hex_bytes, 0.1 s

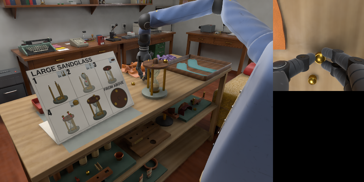R 46 453 1148, 0 100 0, 64 0 -76, 12, tips 0 -18 176, 15 16 178, -15 17 178. Base. Camera 493, 0 44 90, 100 1 0

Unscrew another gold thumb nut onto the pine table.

7F67F781F800800800FFF800800800800800800800800800800800800
